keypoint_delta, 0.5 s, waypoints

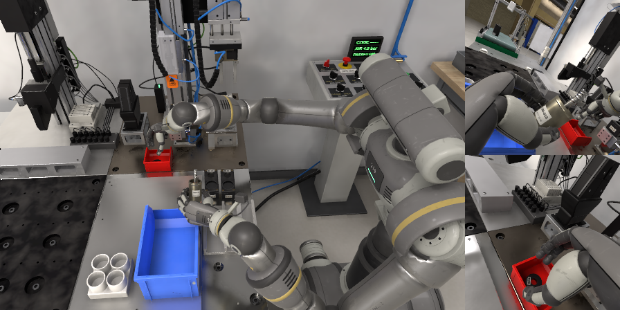R -259 737 830, -27 94 -22, -62 0 78, 41, tips 13 13 104, 20 66 106, 5 65 105, -9 34 55, -18 33 48. L -97 657 567, -19 29 94, 98 15 15, 28, tips 12 -18 104, 17 -59 105, 4 -59 105, -10 -59 102, -23 -54 92. Camera 836, 0 68 73, 100 0 0

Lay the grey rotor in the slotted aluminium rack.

R589387384546504506509504476t500500500i500500500m500500500r500500500l500500502 L500500500485497497515502502t501474491i500515496m500508498r500503499l500500500
